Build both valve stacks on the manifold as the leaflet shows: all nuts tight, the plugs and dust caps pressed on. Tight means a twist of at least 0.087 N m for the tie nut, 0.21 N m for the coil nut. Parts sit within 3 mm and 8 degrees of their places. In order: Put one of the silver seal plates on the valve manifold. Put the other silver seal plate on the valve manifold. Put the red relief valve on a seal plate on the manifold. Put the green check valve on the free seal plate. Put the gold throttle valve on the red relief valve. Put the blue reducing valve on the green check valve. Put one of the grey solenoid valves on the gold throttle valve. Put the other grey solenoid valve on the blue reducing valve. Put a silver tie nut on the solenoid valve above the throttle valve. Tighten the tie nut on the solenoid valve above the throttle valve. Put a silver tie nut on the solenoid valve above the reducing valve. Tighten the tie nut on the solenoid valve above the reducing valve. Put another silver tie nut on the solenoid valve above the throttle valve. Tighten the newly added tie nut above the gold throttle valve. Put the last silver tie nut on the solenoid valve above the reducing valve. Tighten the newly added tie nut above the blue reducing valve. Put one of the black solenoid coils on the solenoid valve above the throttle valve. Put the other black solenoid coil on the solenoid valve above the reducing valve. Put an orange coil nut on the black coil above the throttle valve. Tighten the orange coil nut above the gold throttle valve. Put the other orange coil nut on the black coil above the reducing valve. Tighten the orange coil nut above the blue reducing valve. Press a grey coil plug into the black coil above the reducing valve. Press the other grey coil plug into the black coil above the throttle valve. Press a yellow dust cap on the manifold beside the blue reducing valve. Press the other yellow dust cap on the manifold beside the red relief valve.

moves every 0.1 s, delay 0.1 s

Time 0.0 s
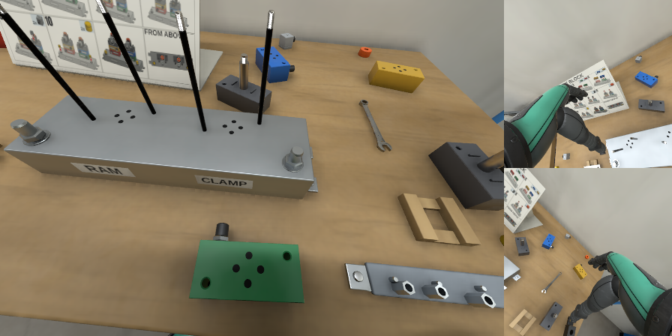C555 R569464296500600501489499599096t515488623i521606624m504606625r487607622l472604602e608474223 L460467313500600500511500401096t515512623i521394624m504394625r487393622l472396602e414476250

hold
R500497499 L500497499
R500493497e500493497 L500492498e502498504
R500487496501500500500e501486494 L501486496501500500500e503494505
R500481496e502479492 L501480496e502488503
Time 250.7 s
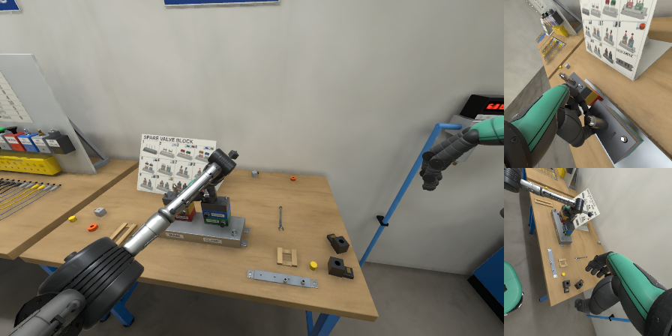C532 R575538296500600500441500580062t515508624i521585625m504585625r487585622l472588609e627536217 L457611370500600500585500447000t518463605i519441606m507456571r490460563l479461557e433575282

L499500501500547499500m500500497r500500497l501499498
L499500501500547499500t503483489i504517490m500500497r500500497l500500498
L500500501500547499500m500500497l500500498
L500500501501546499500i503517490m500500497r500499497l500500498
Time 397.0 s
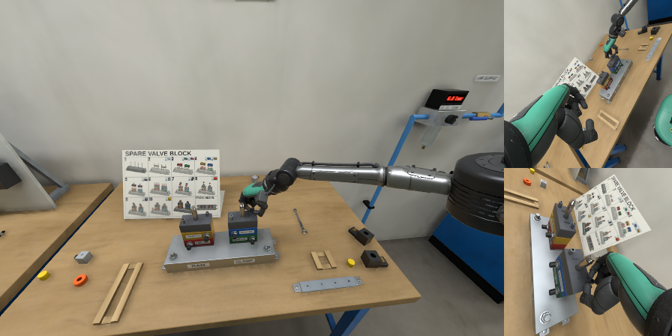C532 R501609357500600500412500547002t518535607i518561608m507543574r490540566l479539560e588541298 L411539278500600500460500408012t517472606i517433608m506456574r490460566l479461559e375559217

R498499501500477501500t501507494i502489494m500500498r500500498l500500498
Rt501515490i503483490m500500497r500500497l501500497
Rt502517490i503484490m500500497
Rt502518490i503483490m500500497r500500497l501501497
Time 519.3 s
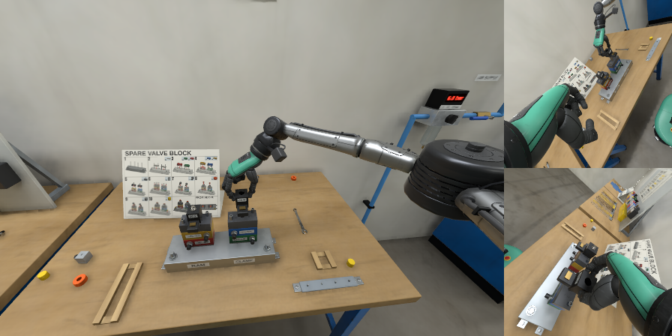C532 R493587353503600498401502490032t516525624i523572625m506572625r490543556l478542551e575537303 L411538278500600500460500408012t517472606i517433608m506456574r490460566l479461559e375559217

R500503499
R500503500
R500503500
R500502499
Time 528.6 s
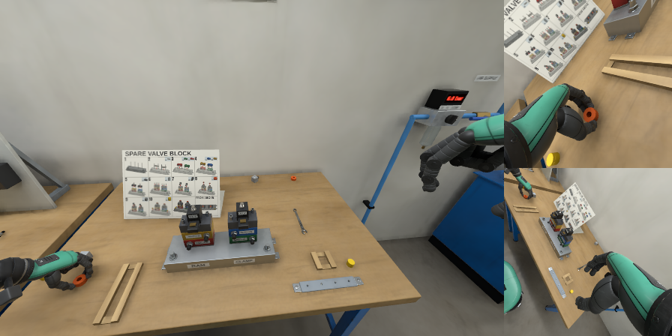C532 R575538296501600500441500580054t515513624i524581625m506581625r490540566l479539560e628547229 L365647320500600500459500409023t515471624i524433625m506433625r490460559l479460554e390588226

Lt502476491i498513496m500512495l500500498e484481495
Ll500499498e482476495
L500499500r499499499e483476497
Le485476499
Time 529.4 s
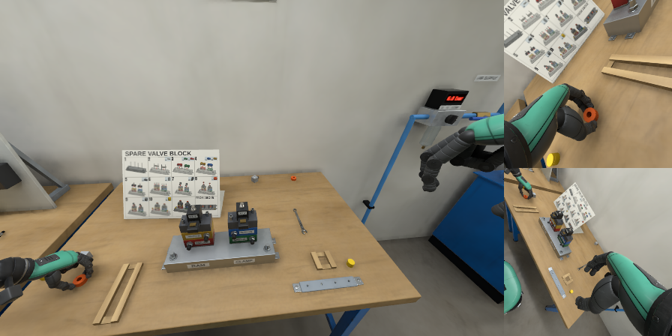C532 R575538296501600500441500580054t515513624i524581625m506581625r490540566l479539560e628546229 L366647320500600500459500409023t515471624i524433625m506433625r490458556l478459551e379570226

Lt501477492e494483503
Lt502477492e495485504
Le495485505
Le496486505
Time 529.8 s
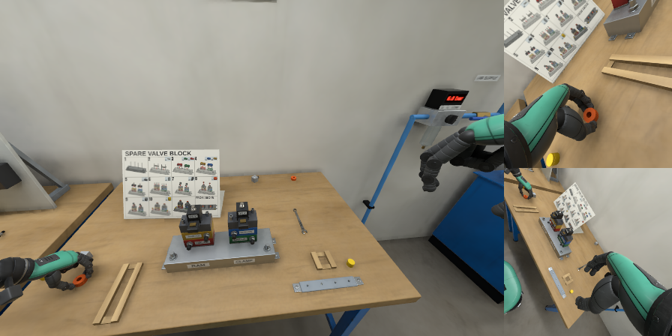C532 R575538296501600500441500580054t515513624i524581625m506581625r490540566l479539560e628547229 L365647320500600500459500409023t515471624i524433625m506433625r490457556l478459551e376563228

Lt502476491e497487505
Le498488504
Le498489505
Lt503475491e498490505
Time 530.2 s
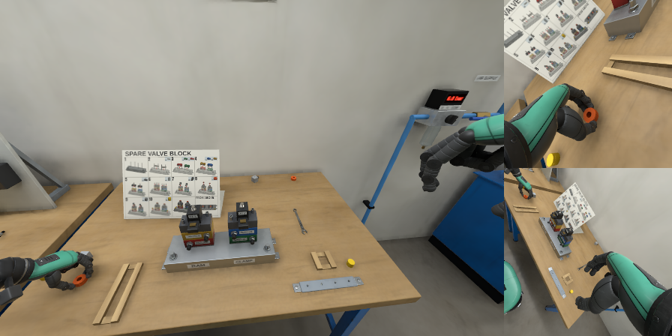C532 R575538296501600500441500580054t515513624i524581625m506581625r490540566l479539560e628547229 L365647320500600500459500409023t515471624i524433625m506433625r490457556l478459551e375558230

Le498491506
L501494500
L501482501500499500500
L510473503500495500500
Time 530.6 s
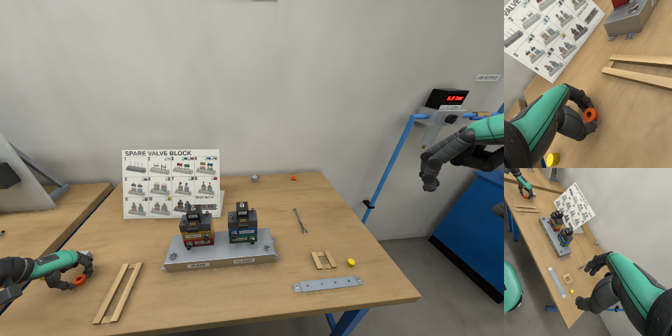C532 R575538296501600500441500580054t515513624i524581625m506581625r490540566l479539560e628546229 L366645320500600500459500409023t515471624i524433625m506433625r490457556l478459551e374554230

L524469507500488500500
L535469510499482500500
L539471512499480500500
L539474512500480500500
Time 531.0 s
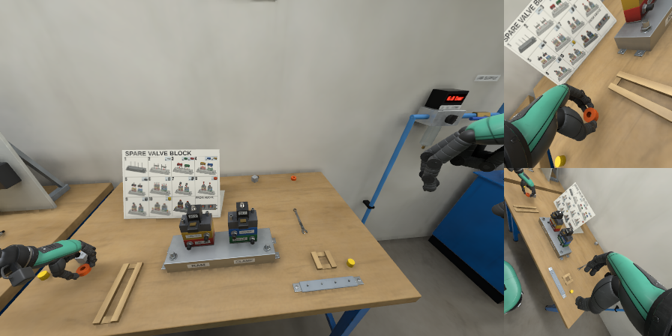C532 R575538296501600500441500580054t515513624i524581625m506581625r490540566l479539560e628546229 L376632323500600500477500403023t515471624i524433625m506433625r490457556l478459551e372547225

L540475513500480500500
L541473513500478501500
L544470515500476501500
L548468516500475500500e504504526
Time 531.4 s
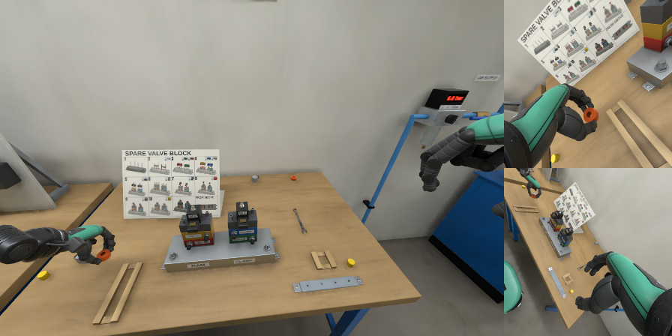C532 R575538296501600500441500580054t515513624i524581625m506581625r490540566l479539560e628546229 L393621328500600500506500400023t515471624i524433625m506433625r490457556l478459551e373547228

L550466517500474500500
L551466517500474501500
L552468516499474501500
L552467516499474500500
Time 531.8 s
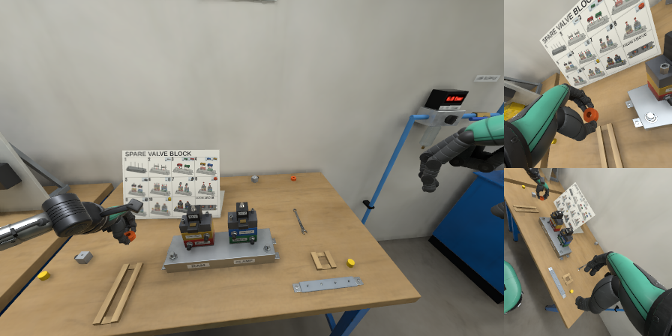C532 R575539296501600500441500580054t515513624i524581625m506581625r490540566l479539560e628547229 L414608336500600501541501409023t515471624i524433625m506433625r490457556l478459551e377551245

L552467516499474500500e533502563
L552467517499474501500i497514496e541496564
L552467516499474501500e549494561
L553468516499474500500e554483556
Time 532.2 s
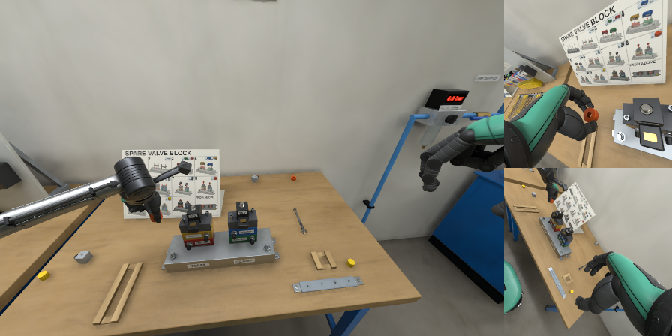C532 R575538296501600500441500580054t515513624i524581625m506581625r490540566l479539560e628546229 L436594342500600501572501431023t515471624i523433625m506433625r490457556l478459551e393551270

L549474514499476500500e554475547
L540486511499480501500e545474533
L526499508499487501500e532480520
L512510504500494500500e516487509
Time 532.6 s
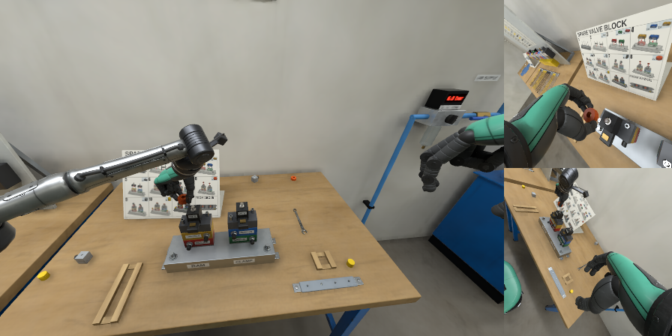C532 R575538296501600500441500580054t515513624i524581625m506581625r490540566l479539560e628546229 L454585348499600500590501457023t515471624i523433625m506433625r490457556l478459551e411541285

L502511501e502493501
L499506499e500497500
L499502499
hold
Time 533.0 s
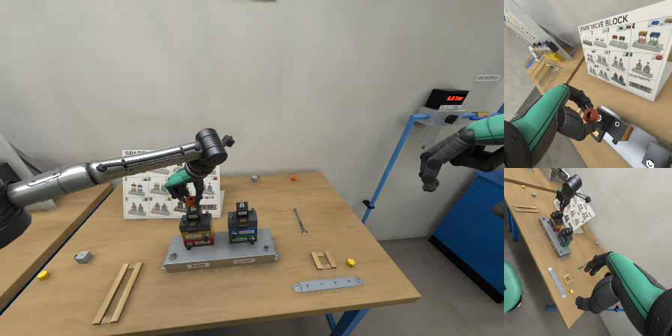C532 R575538296501600500441500580054t515513624i524581625m506581625r490540566l479539560e628546229 L456589349499600500591501459023t515471624i523433625m506433625r490457556l478459551e413540285

hold
L500501500
L500502501e500497500
L500503501e500494500
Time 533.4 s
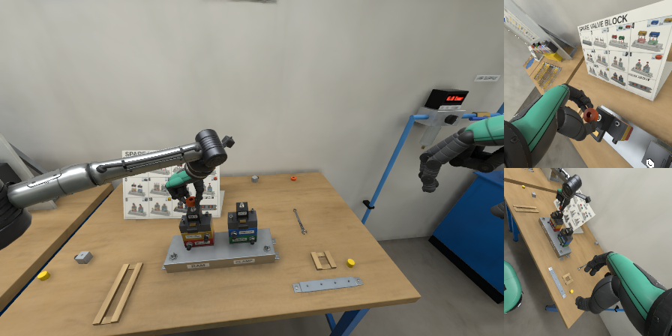C532 R575539296501600500441500580054t515513624i524581625m506581625r490540566l479539560e628547229 L455589349499600500591501459023t515471624i523433625m506433625r490457556l478459551e412539285

L501503501501500500500e502493501
L501503501e502494501
L501503501e501493500
L500503500e502495501
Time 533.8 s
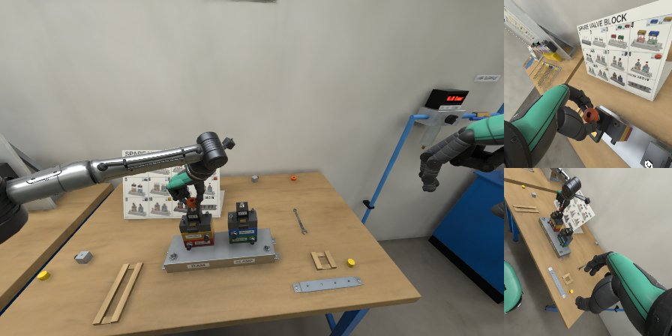C532 R575538296501600500441500580054t515513624i524581625m506581625r490540566l479539560e628546229 L456591349499600501591501459023t515471624i523433625m506433625r490457556l478459551e413537285

L500502500e502495501
L500503500t501474490i499515495e500498500
L500503500e500499500
L500504500
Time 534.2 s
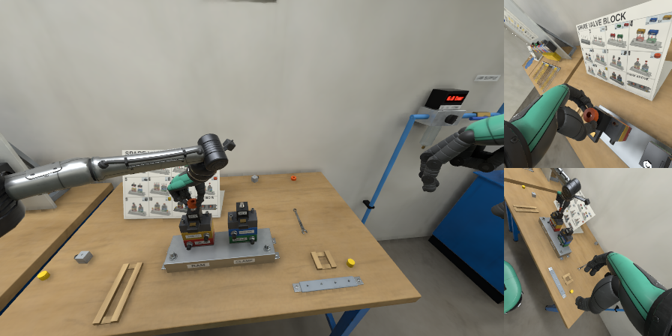C532 R575538296501600500441500580054t515513624i524581625m506581625r490540566l479539560e628546229 L456592349499600501591501459023t515471624i524433625m506433625r490457556l478459551e413535285

L500504500
L500504500
L500500500t504475491m500513495
hold
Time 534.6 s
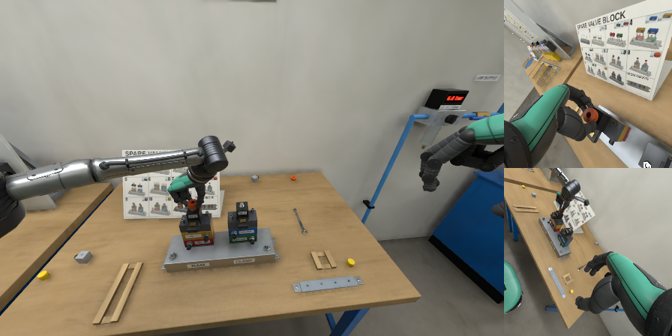C532 R575538296501600500441500580054t515513624i524581625m506581625r490540566l479539560e628546229 L456593350499600501591501459023t513471624i524433625m506433625r490457556l478459551e413535286

L500500500
hold
hold
hold
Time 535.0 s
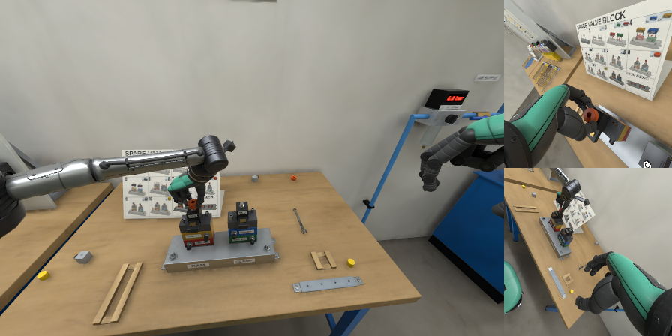C532 R575538296501600500441500580054t515513624i524581625m506581625r490540566l479539560e628546229 L456593349499600501591501459023t514471624i524433625m507433625r490457556l478459551e413535285

hold
hold
L501501500
hold
L500501499
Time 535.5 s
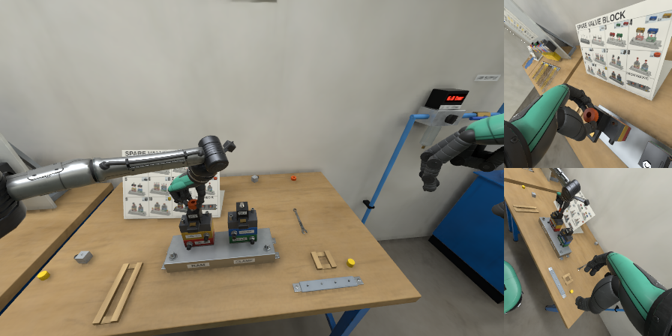C532 R575538296501600500441500580054t515513624i524581625m506581625r490540566l479539560e628546229 L456593349499600501591501459023t514471624i524433625m507433625r490457556l478459551e414535286

hold
L499501499
L498502499
L498501500
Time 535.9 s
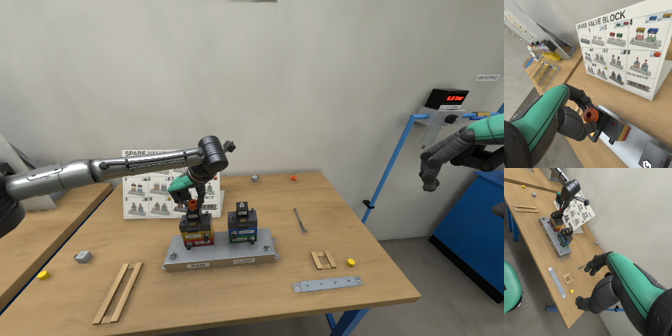C532 R575538296501600500441500580054t515513624i524581625m506581625r490540566l479539560e628546229 L456593349499600501591501459023t515471624i524433625m507433625r490457556l478459551e413535285

hold
L499501501
L500502502
hold
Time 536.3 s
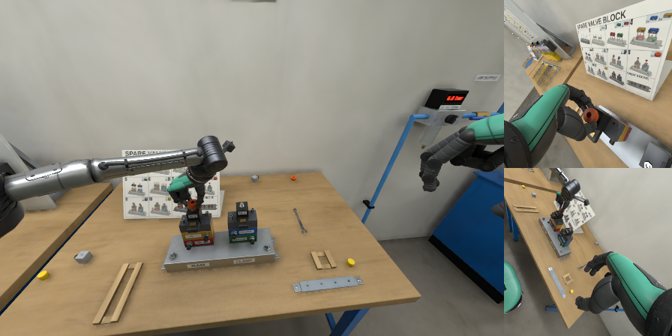C532 R575538296501600500441500580054t515513624i524581625m506581625r490540566l479539560e628546229 L456593349499600501591501459023t515471624i524433625m507433625r490457556l478459551e413536286

L501501500
Lt504474491m499512496
hold
hold
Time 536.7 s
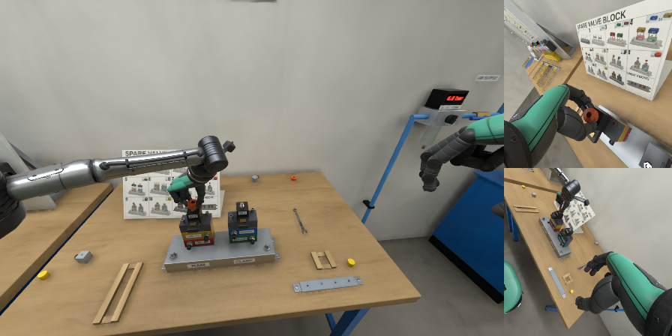C532 R575538296501600500441500580054t515513624i524581625m506581625r490540566l479539560e628546229 L456593349499600501591501459023t515471624i524433625m506433625r490457556l478459551e414536286

L500501499
hold
hold
L500497500
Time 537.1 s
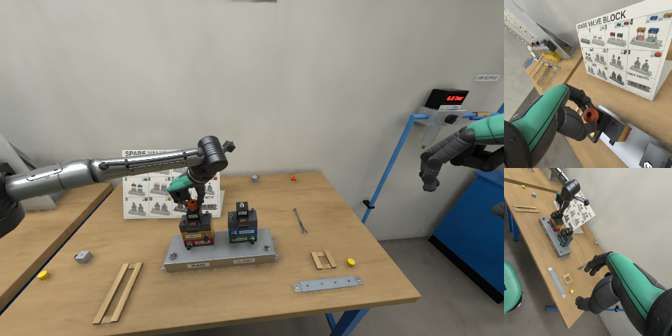C532 R575538296501600500441500580054t515513624i524581625m506581625r490540566l479539560e628546229 L456593349499600501591501459023t516471624i524433625m506433625r490457556l478459551e413536285

L501495500
hold
L500498500
hold
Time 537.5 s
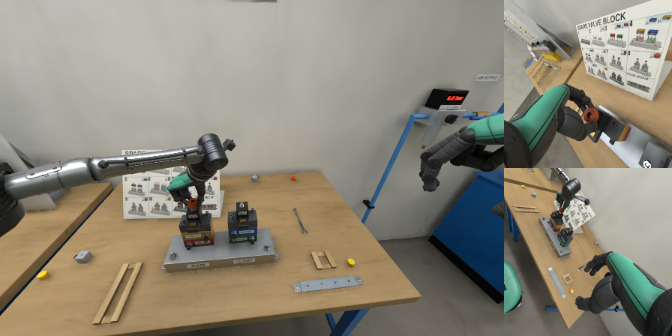C532 R575538296501600500441500580054t515513624i524581625m506581625r490540566l479539560e628546229 L456591349499600501591501459023t516471624i524433625m506434625r490457556l478459551e413535285

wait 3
L499500499
L498500499
L498501499
L499502499t502475491i497514496m500511496
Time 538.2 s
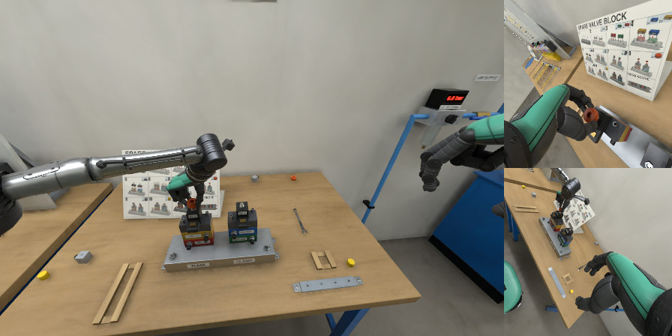C532 R575538296501600500441500580054t515513624i524581625m506581625r490540566l479539560e628546229 L455592349499600501591501459023t516471624i524433625m506434625r490457556l478459551e413535285

L500503499
L500503500
L500504500
L500504500
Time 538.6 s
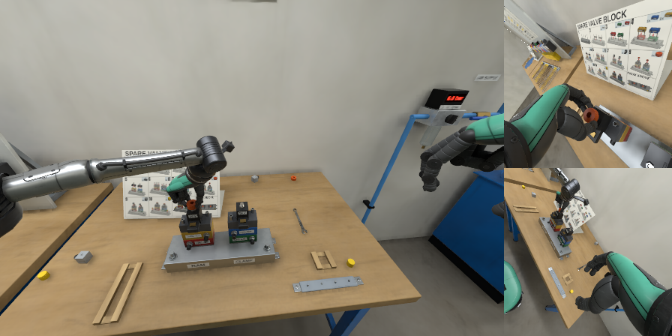C532 R575538296501600500441500580054t515513624i524581625m506581625r490540566l479539560e628546229 L455593349499600501591501459023t516471624i523433625m506434625r490457556l478459551e413536285

L500504500
hold
L500501500
hold
Lt501474491
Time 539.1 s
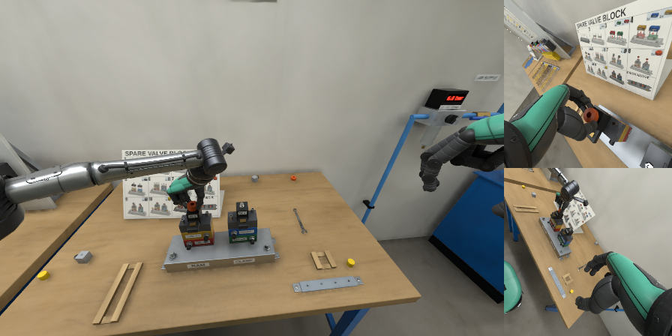C532 R575538296501600500441500580054t515513624i524581625m506581625r490540566l479539560e628546229 L455594349499600501591501459023t515471624i523433625m506433625r490457556l478459551e413536285

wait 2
L500501500500505500500
L499501500500513500500
L499501500500530500500
L499501500500547500500e464493477
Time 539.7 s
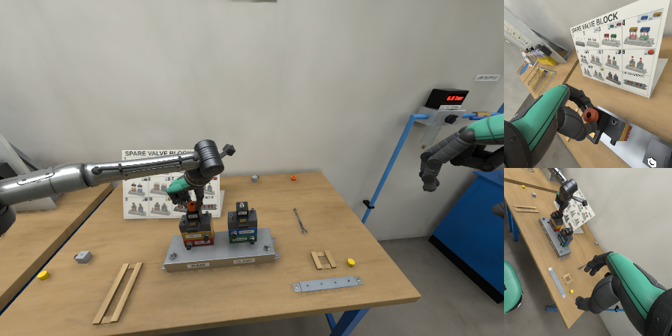C532 R575538296501600500441500580054t515513624i524581625m506581625r490540566l479539560e628546229 L455594349499600501581501441023t515472624i523433625m506433625r490457556l478459551e408536283

L499501499500555499500
L498502499500557499500
L499502500500557499500e463502466
L499502500500557499500t501475491m501510496
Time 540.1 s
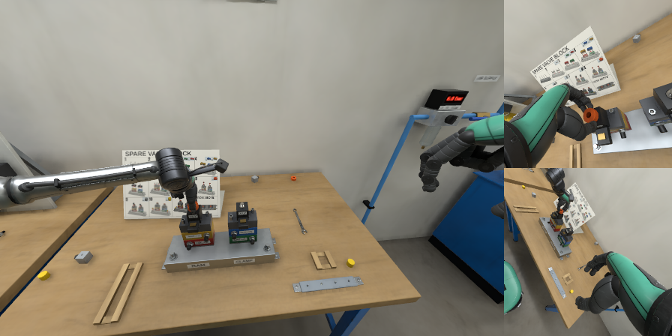C532 R575538296501600500441500580054t515513624i524581625m506581625r490540566l479539560e628547229 L455594349501600501525501403023t515471624i523433625m506433625r490457556l478459551e396535274

L499502500500552499500e481498478
L500502500500547499500
L500501500500544499500
L500501500500544499500
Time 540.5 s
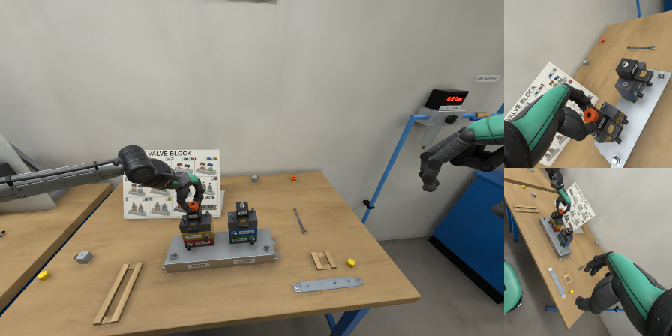C532 R575538296501600500441500580054t515513624i524581625m506581625r490540566l479539560e628547229 L455594349501600500448500414023t514472624i523433625m507433625r490457556l478459551e387536265

L500501500501543499500
L501501501501546499500e511525513
L501500501500551499500
L501500501499555499500t503474490m499511496
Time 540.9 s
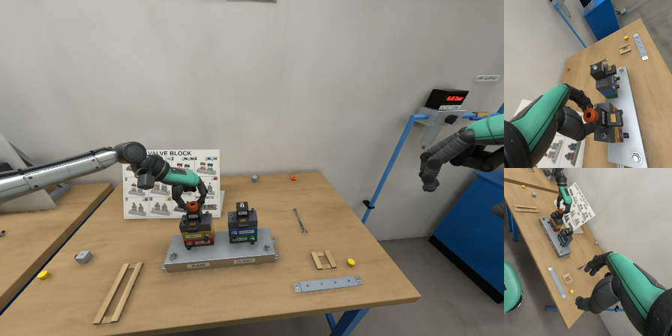C532 R575538296501600500441500580054t515513624i524581625m506581625r490540566l479539560e628546230 L455594349501600500407500464023t514472624i523433625m507433625r490457556l478459551e392543270

L501500501500556499500
L501500500500543499500
L502499500500521499500
hold
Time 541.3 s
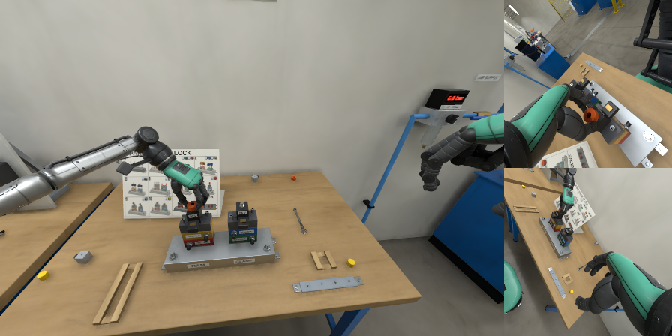C532 R575538296501600500441500580054t515513624i524581625m506581625r490540566l479539560e628546229 L454595349501600499402501520023t515472624i523433625m506434625r490457556l478459551e404546280

L501499499500501500500t502472490m500511496
Lt502474491
L501500500500498500500t501487496i499507498m500505498
L501500500500492500500t501500500i500499500m500501500
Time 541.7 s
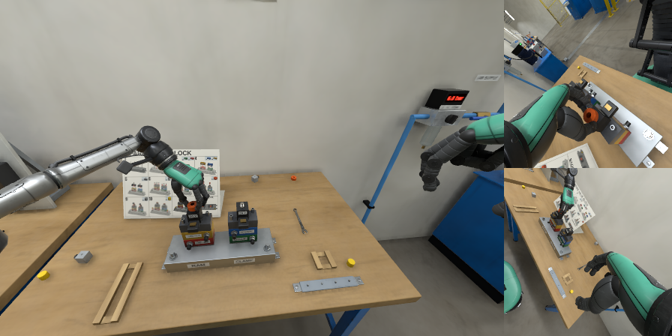C532 R575538296501600500441500580054t515513624i524581625m506581625r490540566l479539560e628546229 L455595349501600499402501520024t514472624i523433625m506434625r490457556l478459551e404546280

L501500500500478500500t500501500m500499500e480497485
L500500500500459501500t500501500i500498500m500498500
L499500499500449500500t501501500i500498500m500497500
L500500498500448499500t501502500i500497500m500496500
